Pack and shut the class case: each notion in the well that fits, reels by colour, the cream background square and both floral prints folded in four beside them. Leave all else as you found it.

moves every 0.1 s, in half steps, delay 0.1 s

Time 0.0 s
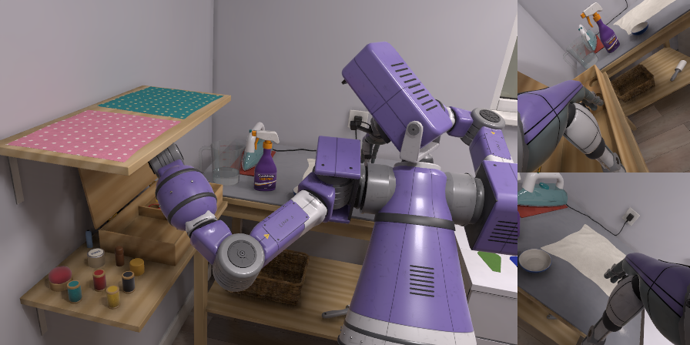C523 R591625560500600500514500599096t515488623i521606624m504606625r487607622e663583540 L461641496500600500486500401096t515512623i521394624m504394625r487393622e498628427

hold
L502504498502498500500
L503510492504496499500
L508514485508490499500
L513516480510486499500
L517516477510482501500
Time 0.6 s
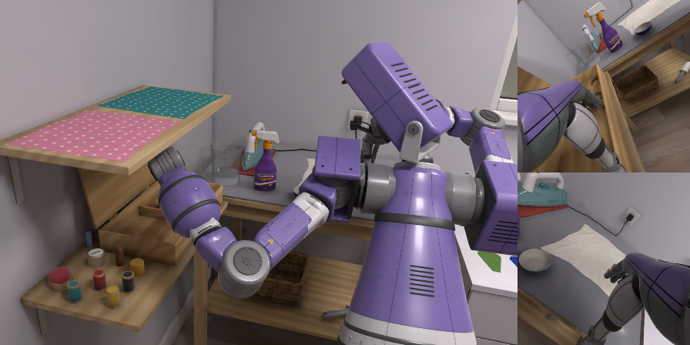C523 R591625560500600500514500599096t515488623i521606624m504606625r487607622e663583540 L462643494501600504491504401096t515512623i521394624m504394625r487393622e501631425

L519512475512478500500
L519506475512476500500
L517504475512476500500
L513504480508478501500
L512504484506482499500
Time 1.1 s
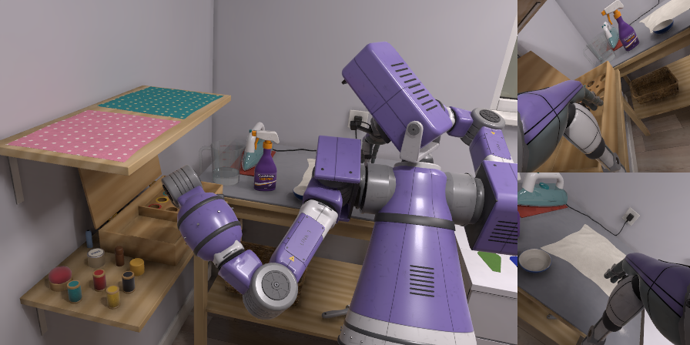C523 R592625560500600500515500599096t515488623i521606624m504606625r487607622e663583540 L466646488498599514511515402096t515512623i521394624m504394625r487393622e515639420

L508502489504486499500
L505500493502490500500
L503500495502494500500
hold
hold
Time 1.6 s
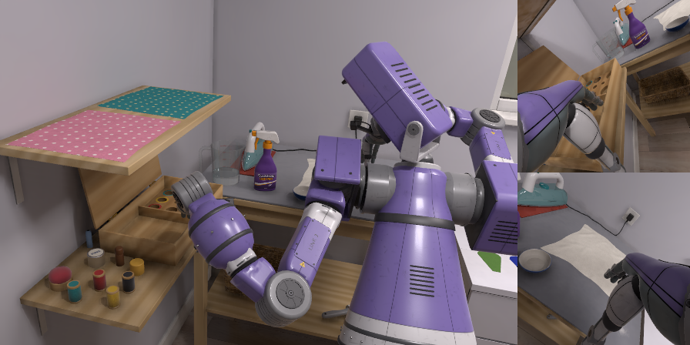C523 R592625560500600500514500599096t515488623i521606624m504606625r487607622e663583540 L468646486497598517521517404096t515512623i521394624m504394625r487393622e521642418

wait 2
L500500502 B500500501
L501500504500502500500 B500500503
L501500506 B501500504
L501500508500502500500 B501500505
L502500512 B501499506
L502500512500504500500 B501499507
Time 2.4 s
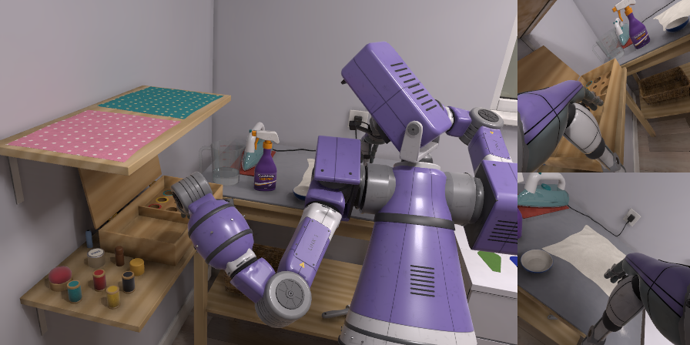C523 R590625560500600500513500599096t515488623i521606624m504606625r487607622e662583541 L468646486497598517520517404096t515512623i521394624m504394625r487393622e521642417

L502500512 B501499508
L502500516500504500500 B501499510
L503500518500504500500 B501499511
L505500518500506500500 B502500512
L503500520500506500500 B502500513
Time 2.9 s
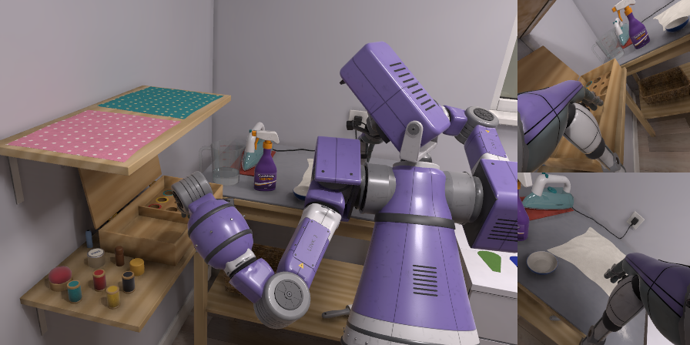C523 R588625560500600500510500599096t515488623i521606624m504606625r487607622e660583544 L468646486497598517520517404096t515512623i521394624m504394625r487393622e521642416

L504500524500506500500 B502499514
L504500524500506500500 B502499515
L505500523500506500500 B502499516
L506500525500506500500 B503499517
L504500528500508500500 B503498518
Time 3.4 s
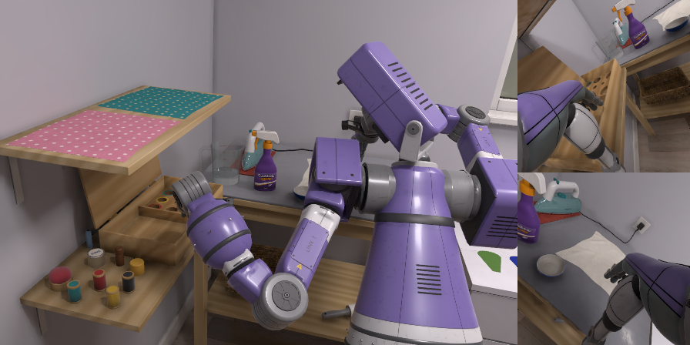C523 R583625561500600500505500600096t515488623i521606624m504606625r487607622e656583548 L468646486497599517520517404096t515512623i521394624m504394625r487393622e519641415

L504500530500508500500 B503498519
L506500529500508500500 B502499520
L507500531500508502500 B503499521
L505500532502508500500 B503499521
L505500534500508500500 B503498522
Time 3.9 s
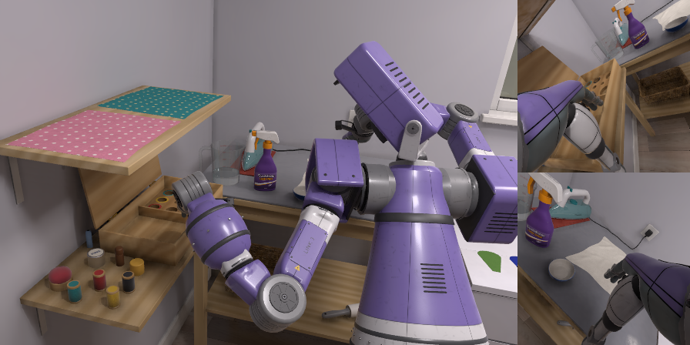C523 R576625561500600500498500600096t515488623i521606624m504606625r487607622e650583554 L468646486496599517520517404096t515512623i521394624m504394625r487393622e518641413

L507500533500508500500 B503498522
L507500533500510500500 B503498522
L505500536500510500500 B503499523
L506500538500510500500 B504499525
L508500537502510500500 B504498525
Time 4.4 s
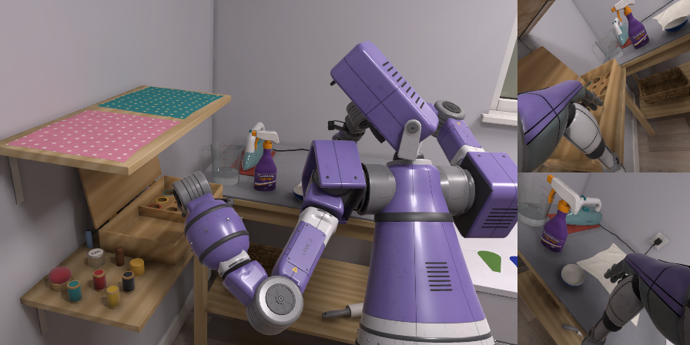C523 R568625560500600500489500599096t515488623i521606624m504606625r487607622e642583559 L468646487497599517520517403096t515512623i521394624m504394625r487393622e517640411

L508500539502510500500 B503498524
L510500539500510500500 B503498525
L508500537500510500500 B504498525
L506500538500510500500 B504498525
L506500540500510500500 B504499525
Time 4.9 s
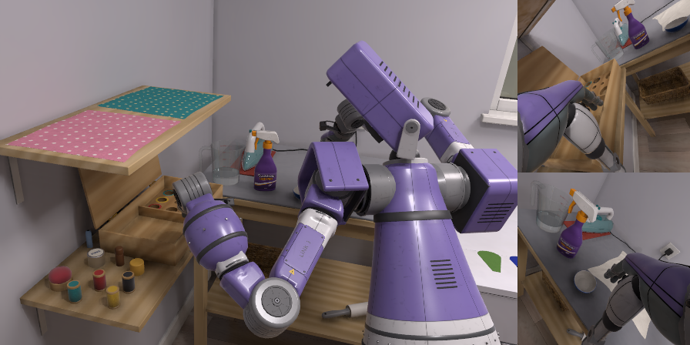C523 R560625559500600500480500598096t515488623i521606624m504606625r487607622e634583565 L468646487497599517520517404096t515512623i521394624m504394625r487393622e515640408

L508500539500510500500 B503499526
L508500537500510500500 B503498525
L508500537500510500500 B503498526
L508498539500510502500 B504498526
L506500540502510500500 B504498525
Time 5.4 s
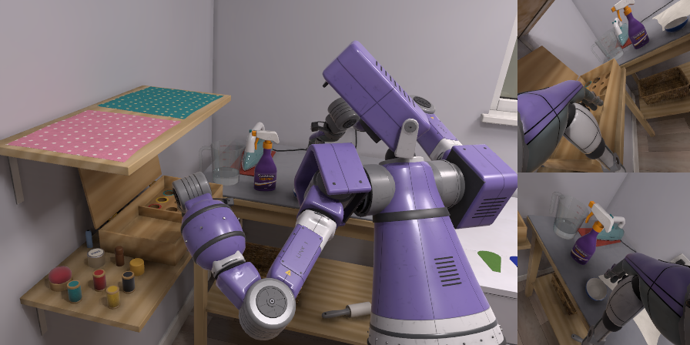C523 R551625557500600500471500596096t515488623i521606624m504606625r487607622e624583570 L468646487497599517520517403096t515512623i521394624m504394625r487393622e513638406

L506500538502510500500 B504498524
L507500535500510500500 B503499524
L507500535500510500500 B503499524
L507500535500510500500 B503498524
L507500535500510500500 B503498523
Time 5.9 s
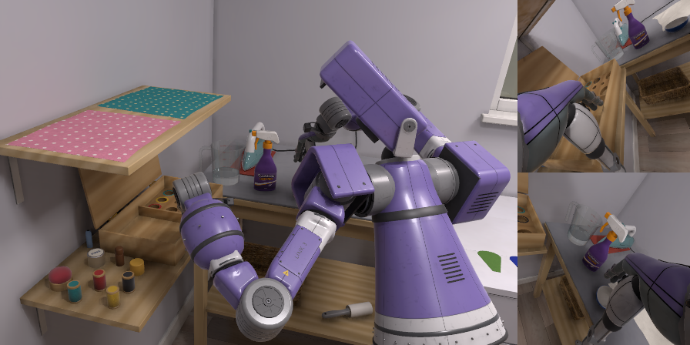C523 R543625554500600500462500593096t515488623i521606624m504606625r487607622e614583574 L468646487497599517520517403096t515512623i521394624m504394625r487393622e511637403

L507500535500508500500 B503498523
L505500534500508500500 B503499522
L505500532500508500500 B503499521
L505500532502508500500 B503499520
L507500531502508500500 B503498520
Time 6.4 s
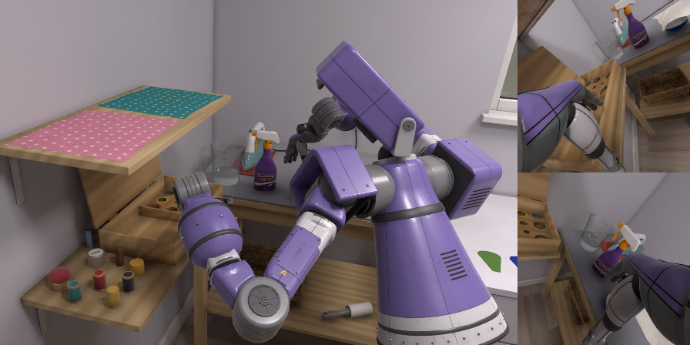C523 R536625551500600500455500589096t515488623i521606624m504606625r487607622e606583576 L468646487497599516520517403096t515512623i521394624m504394625r487393622e510634401

L506498529500508502500 B503498519
L506500527500508500500 B503499519
L506500525500508500500 B503499518
L504500524500506500500 B502499517
L504500524500506500500 B502499515
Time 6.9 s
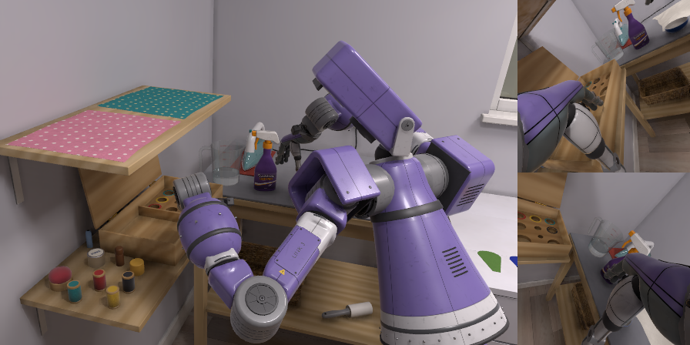C523 R530625548500600500449500586096t515488623i521606624m504606625r487607622e598583578 L468646487497598517520517403096t515512623i521394624m504394625r487393622e509632399

L505500523500506500500 B502499514
L503500522500506500500 B502499514
L503500520500504500500 B502499513
L502500516502504500500 B502499512
L504500514502504500500 B501499510
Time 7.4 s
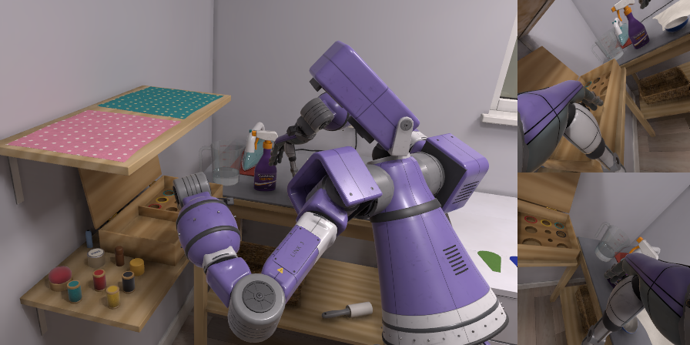C523 R526625546500600500444500583096t515488623i521606624m504606625r487607622e592583579 L468646487497599517520517403096t515512623i521394624m504394625r487393622e508630397

L502500514500504500500 B501499509
L502500512 B501500508
L501500510500502500500 B501500507
L501500508500502500500 B501500505
L501500506500502500500 B501499504
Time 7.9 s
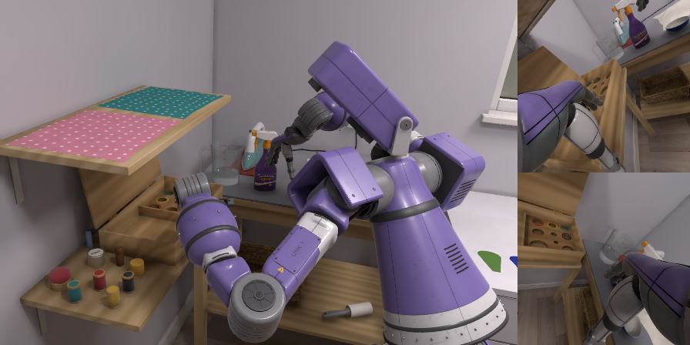C523 R523625544500600500441500581096t515488623i521606624m504606625r487607622e588583580 L468646487497598517520517404096t515512623i521394624m504394625r487393622e508629396

L501500504 B500499503
L501500504
hold
hold
L500500500
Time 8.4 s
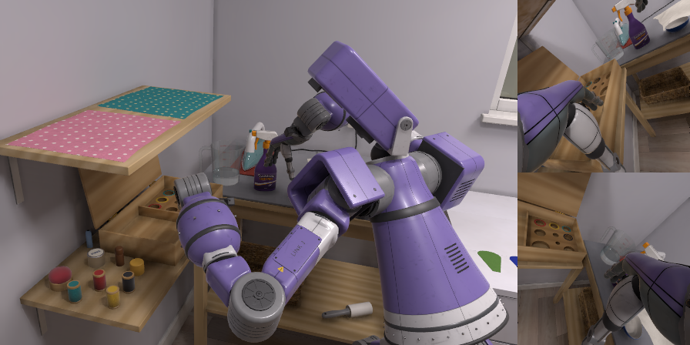C523 R523625543500600500441500580096t515488623i521606624m504606625r487607622e587583580 L468646487497598517520517404096t515512623i521394624m504394625r487393622e508629396

hold
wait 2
Lr500504501
Li501500500m501500500r500524499
Li502500500m502500500r501558481
Lr502560455
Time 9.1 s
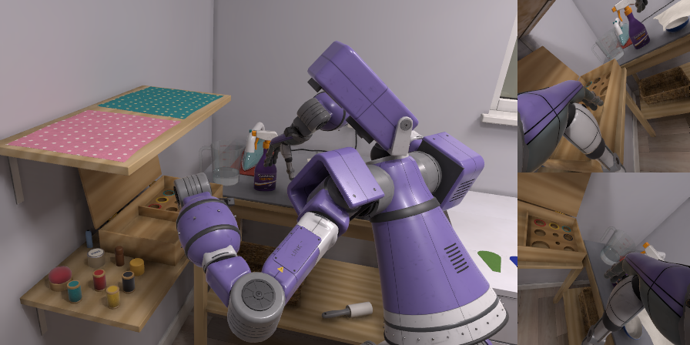C523 R523625543500600500441500580096t515488623i521606624m504606625r487607622e587583580 L468646487497598517520517404096t515512623i522395624m504394625r487409622e508629396

Li502500500r503539449
hold
Lr501500485
Lr500500495
Lr500499497
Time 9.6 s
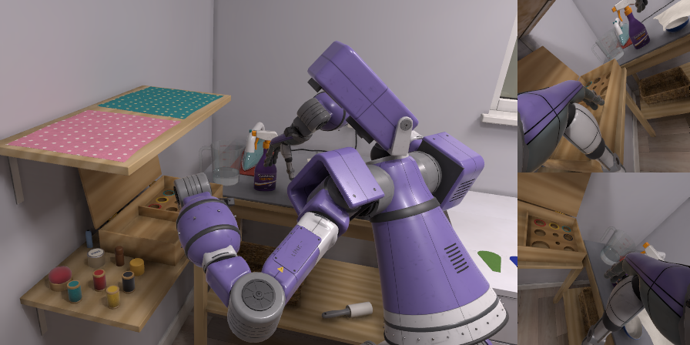C523 R523625543500600500441500580096t515488623i521606624m504606625r487607622e587583580 L468646487497598517520517404096t515512623i524395624m506394625r490460568e508629396

Le498528512
Le495548523
Le494554529
Le494552531
Le493554537
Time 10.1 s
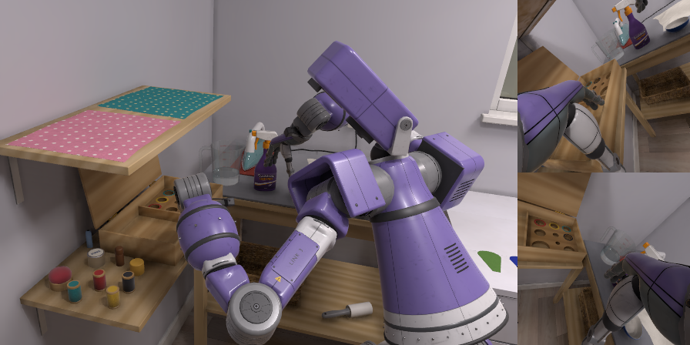C523 R523625543500600500441500580096t515488623i521606624m504606625r487607622e587583580 L468646487497598517520517404096t515512623i524395624m506394625r490459566e507637400

Le494552539
Le493552546
Le493552550
Le492550554
Le492546558
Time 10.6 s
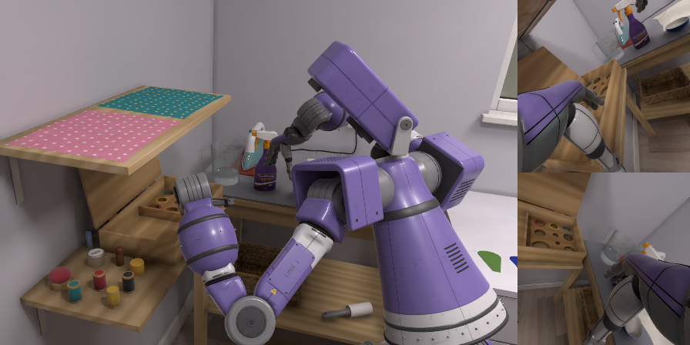C523 R523625543500600500441500580096t515488623i521606624m504606625r487607622e587583580 L468646487497598517520517404096t515512623i524395624m506394625r490459566e505651411

Le491544562
Le492542568
Le494528553
hold
hold
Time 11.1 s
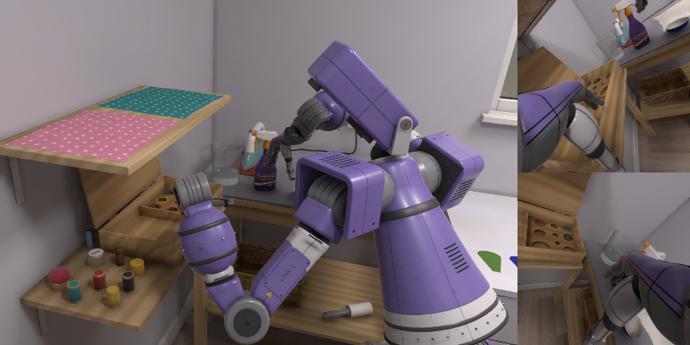C523 R523625543500600500441500580096t515488623i521606624m504606625r487607622e587583580 L468646487497598517520518404096t515512623i524395624m506394625r490459566e504662427

Li500502501
L495500495500496500500t500494501i500509501m500506500
L488498490500492500500t500489501i500514501m500512500e502494484
L481496483500486500500t500489501i500512500m500512500e505486467
L474496476500480502500t500487500i500510499m500512500e508480460
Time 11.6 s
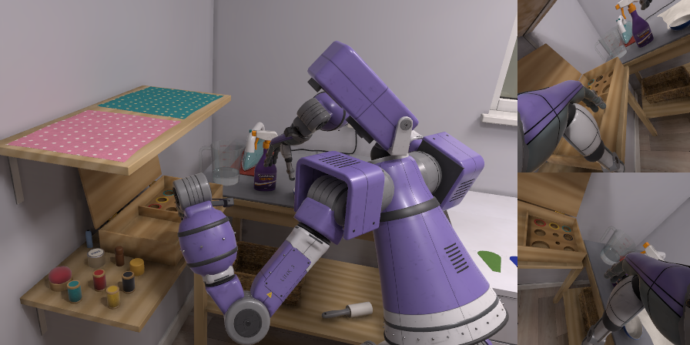C523 R523625543500600500441500580096t515488623i521606624m504606625r487607622e587583580 L467646486496598517524517405085t515504624i524406626m506402625r490459566e504662426

L469496470500476502500t500487500i500511500m500512500e511482462
L467498466500474500500t500488500i500512500m500512500e510490474
L464498463500472500500t500488500i500506500m500512500
L464498463500472500500t500496500i500505500m500505500
L464498463498472500500t500497500i500503500m500505500
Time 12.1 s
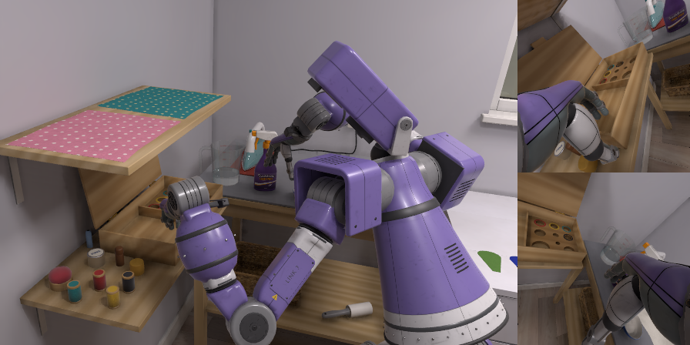C523 R523625543500600500441500580096t515488623i521606624m504606625r487607622e587583580 L458645477492598516546518413051t515486624i524421625m506420625r490459566e506658418

L466500463498472500500t500497500
L466500463500472500500t500492499i500503500m500505499r500500499
L466502465500472500500t500499500i500501500m501501500r500501500
L464502463498472498500t500495500i500503500m500503500
L466504463495472497500t500502500i500499500m500499500r500500501
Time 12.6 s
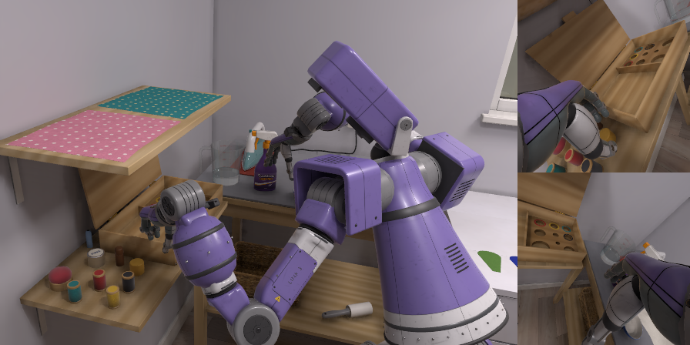C523 R523625543500600500441500580096t515488623i521606624m504606625r487607622e587583580 L448645467489599513567517427042t515481624i524424625m506425625r490460566e507658417

L468506462495472497500t500501500m500499500
L466508461495472497500
L462510461495474497500
L460514463495476495500
L467524470495480495500
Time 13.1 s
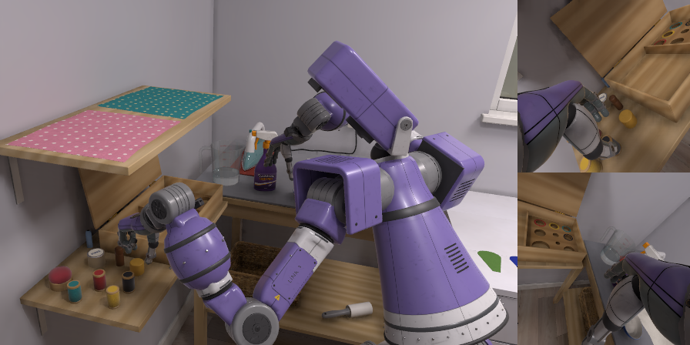C523 R523625543500600500441500580096t515488623i521606624m504606625r487607622e587583580 L439647456491599506583511445043t515482624i524424625m506424625r490460566e507656415

L477528479495488497500
L484524488497494496500
L489516494498496498500
hold
L500502500
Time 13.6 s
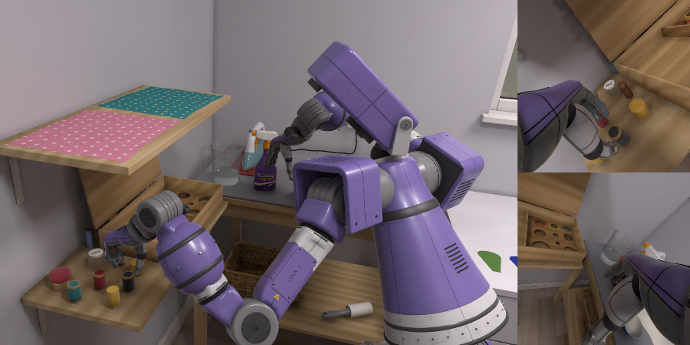C523 R523625543500600500441500580096t515488623i521606624m504606625r487607622e587583580 L434653452494600503588507453043t515482624i524424625m506424625r490460566e507655414

hold
hold
L500508502502500500500
L499516506
L499522506
L501522504
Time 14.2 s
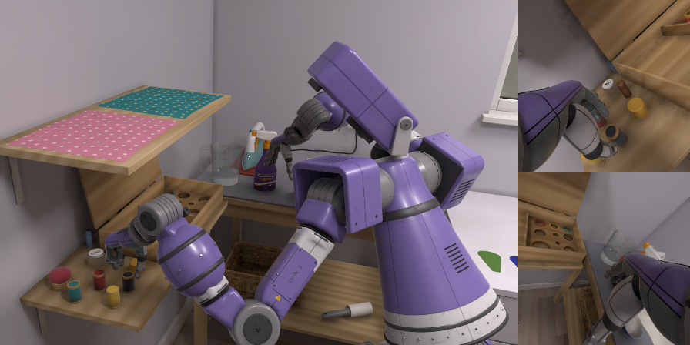C523 R523625543500600500441500580096t515488623i521606624m504606625r487607622e587583580 L434655453494600504588507453043t515482624i524424625m506424625r490460566e507656415

L502522502
L502518500
L500512500
hold
hold
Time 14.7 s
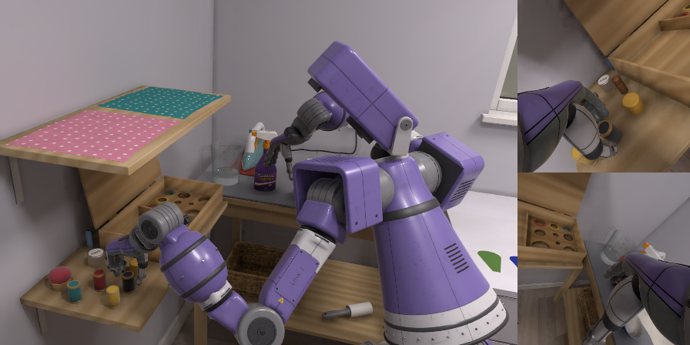C523 R523625543500600500441500580096t515488623i521606624m504606625r487607622e587583580 L434659453494600503588507453043t515482624i524424625m506424625r490460566e510659415

hold
Lt500495500i500505500m500505500
hold
Li500505500m500505500
Lt500496500i500505500m500505500
Li500505500m500505500
Lt500497500i500505500m500505500
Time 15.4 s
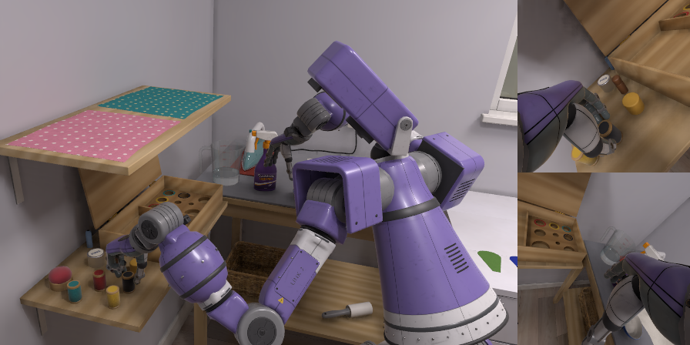C523 R523625543500600500441500580096t515488623i521606624m504606625r487607622e587583580 L434659453494600503588507453032t515477624i524430625m506430625r490460566e510659415

Lt500496500i500505500m500505500
Lt500496500i500505500m500505500
Lt500496500i500505500m500505500
Lt500499500i500501500m500501500
Lt500494499i499502499m500502499r500500499
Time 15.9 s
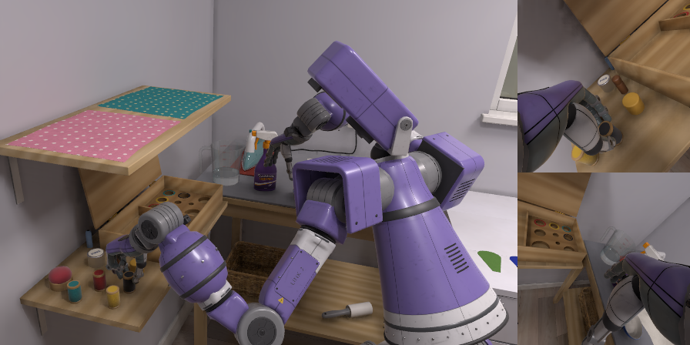C523 R523625543500600500441500580096t515488623i521606624m504606625r487607622e587583580 L434659453494600503588507453023t515474625i524436626m506436626r490460566e510659415

Lt501490498i499503499m500503498r500500497
Lt501489497i499505498m500505497
Lt501489497i499506498m500506498r500500497
Lr500500497
Lr500500497
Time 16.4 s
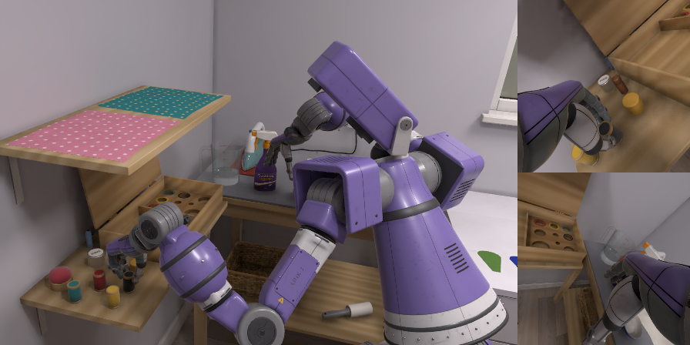C523 R523625543500600500441500580096t515488623i521606624m504606625r487607622e587583580 L434659453494600503588507453021t515473624i524437625m506437625r490460563e510659415

Lr500500497
L500492500
L500480498r500499497
L500464500
L501448504502500502500
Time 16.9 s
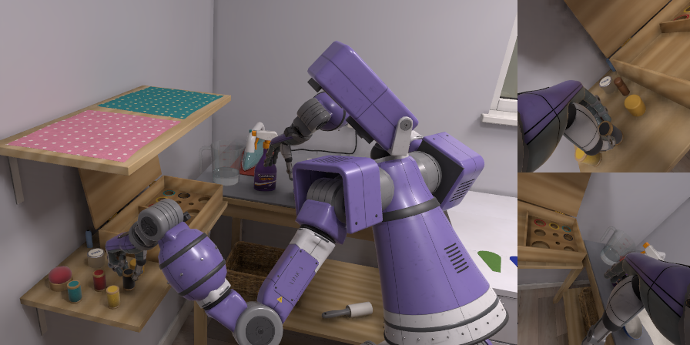C523 R523625543500600500441500580096t515488623i521606624m504606625r487607622e587583580 L434657453494600504588507453021t515473624i523437625m506437625r490459559e509658415

L504440514505498507500i500505499r500499498
L508440525509498517500
L509450545509498521500
L508466568508498515500
L508480584505498507500e475496522
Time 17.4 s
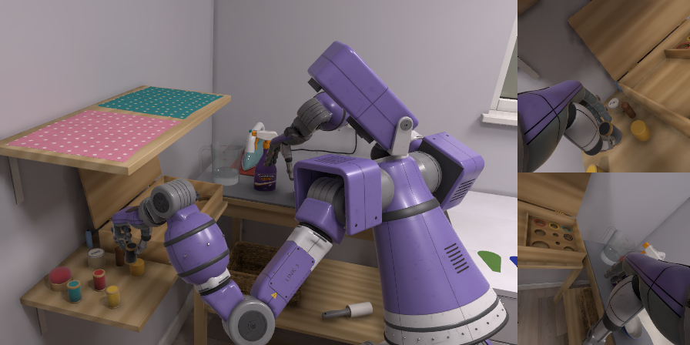C523 R523625543500600500441500580096t515488623i521606624m504606625r487607622e587583580 L435642461482598509587520455021t515473624i524437625m507437625r490458556e505655416

L509490590503496504500
L511496585
L511496589502496502500
L511498589
L509500588500498502500
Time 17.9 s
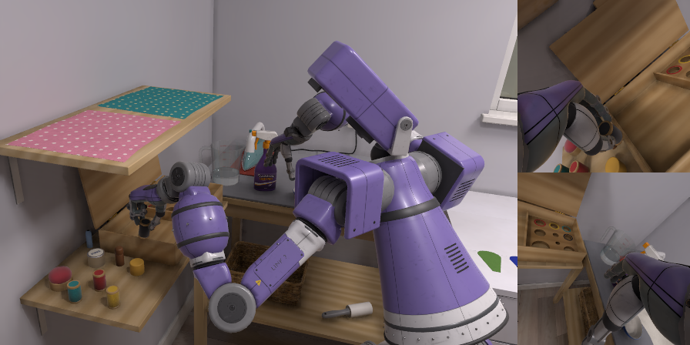C523 R523625543500600500441500580096t515488623i521606624m504606625r487607622e587583580 L438640484479597510588523459021t515473624i524437625m507437625r490458556e497651421

L507502588500498500500
L507502588502496500500
L507500588e457468551
L505500588502498500500e463482564
L504502580502498500500
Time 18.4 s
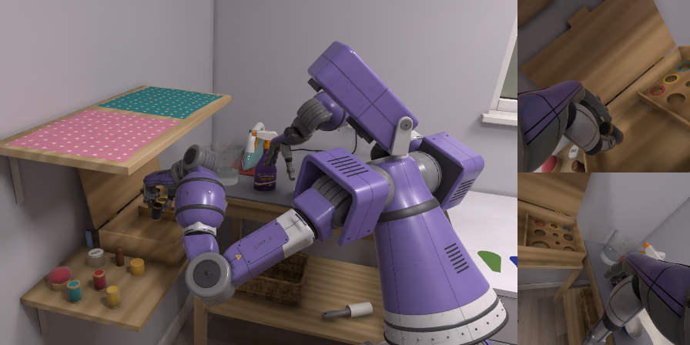C523 R523625543500600500441500580096t515488623i521606624m504606625r487607622e587583580 L440640507479597509589523461021t515473624i524437625m507437625r490458556e485641430

L504502570
L505502550500500500500
L503500534
L501500520
L501500508502500502500
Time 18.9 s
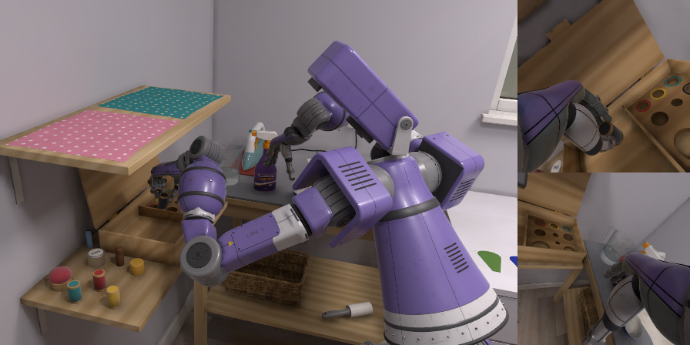C523 R523625543500600500441500580096t515488623i521606624m504606625r487607622e587583580 L441641522479597509590523462021t515473624i524437625m507437625r490458556e480641445

hold
L500500500
hold
L501500506
L502500514500498498500
L502502528498496498500
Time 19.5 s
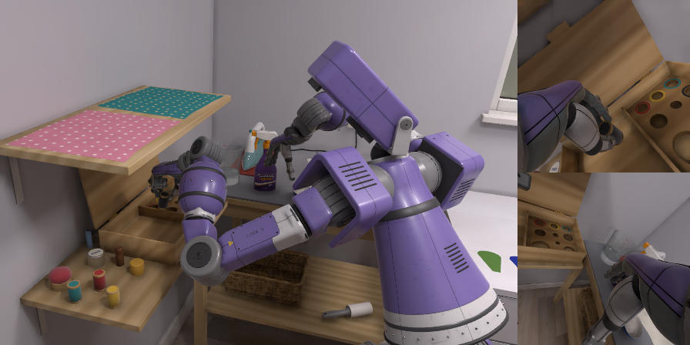C523 R523625543500600500441500580096t515488623i521606624m504606625r487607622e587583580 L441641523478597510589524462021t515473624i524437625m507437625r490458556e480642446

L500504544497496496500
L502504556497496496500
L503506562497494496500
L506508568497494496500
L507510572497494494500
